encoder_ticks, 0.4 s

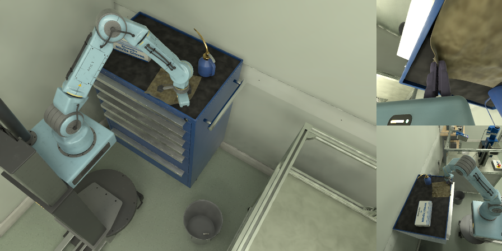R joints 8 42 -38 108 23 51 -35, 466 -277 982, 0 0 -100, 69 72 0, 2. Torso joints 593. Base. Camera -229 -741 2095, 46 27 -85, 55 -84 2
2137,2521,1618,3271,2306,2628,1645,2,593,0,0,2048

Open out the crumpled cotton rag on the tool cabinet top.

2137,2520,1617,3270,2304,2630,1646,23,593,0,0,2048
